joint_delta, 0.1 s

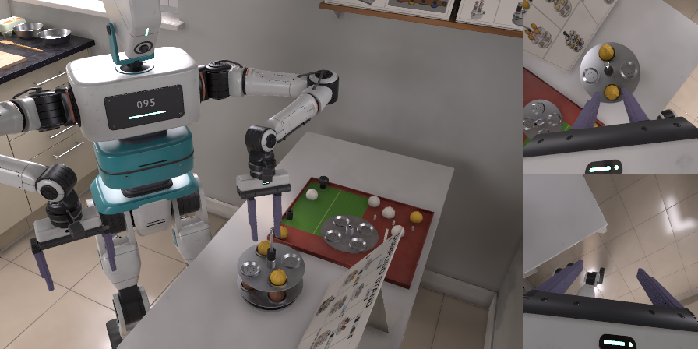R joints 111 55 -115 116 -82 78 -124, 409 -251 938, 0 0 -100, 1 -100 0, 128. L joints 95 54 -99 120 -102 77 58, 452 205 927, 24 -4 -97, -16 -99 0, 51. Torso joints 369. Base. Camera 1292 -235 1758, -74 37 -56, 44 90 2

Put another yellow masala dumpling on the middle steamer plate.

R498499499500498498501500 L534555504525530528493503 T502 B500500500
